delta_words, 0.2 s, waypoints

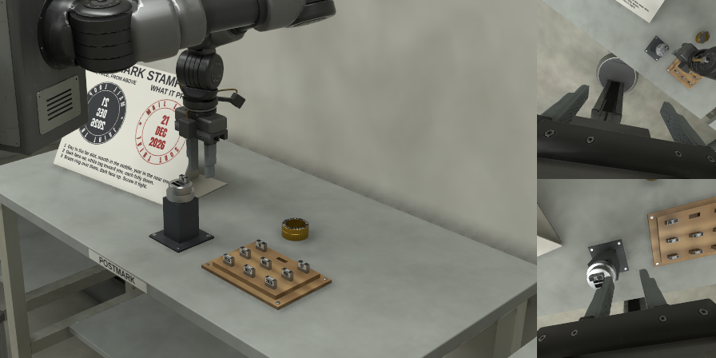R -126 713 1687, 0 100 0, 70 0 -72, 40. L -352 380 1694, 0 100 0, 92 0 -38, 110. Camera 890, 1 40 92, 100 -1 0

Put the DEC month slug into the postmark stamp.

R right 26 down 4 near 24 tipaway 0 L right 0
